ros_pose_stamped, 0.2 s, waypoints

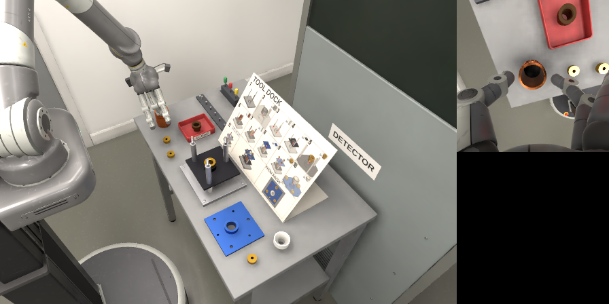R 455 367 924, 24 -8 -97, -30 -95 0, 63, tips 0 -44 176, 30 122 159, 0 42 178, -30 125 157. Base. Camera 211 -651 1792, 31 58 -75, 88 -48 -1
pose: {position: {x: 0.4546, y: 0.3671, z: 0.9237}, orientation: {x: 0.980, y: -0.152, z: 0.128, w: 0.022}}
gripper: {position: 0.0630}
thumb: {thumb_x: 0.0000, thumb_y: -0.0441, thumb_z: 0.1758}
index: {index_x: 0.0303, index_y: 0.1224, index_z: 0.1591}
middle: {middle_x: 0.0000, middle_y: 0.0421, middle_z: 0.1781}
ring: {ring_x: -0.0303, ring_y: 0.1246, ring_z: 0.1569}
base: {forward: 0.0000, left: 0.0000, turn_left: 0.000}

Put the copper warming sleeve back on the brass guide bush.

pose: {position: {x: 0.4546, y: 0.3671, z: 0.9157}, orientation: {x: 0.980, y: -0.150, z: 0.127, w: 0.020}}
gripper: {position: 0.0639}
index: {index_x: 0.0303, index_y: 0.1257, index_z: 0.1559}
middle: {middle_x: 0.0000, middle_y: 0.0421, middle_z: 0.1782}
ring: {ring_x: -0.0303, ring_y: 0.1239, ring_z: 0.1578}
base: {forward: 0.0004, left: 0.0000, turn_left: 0.000}
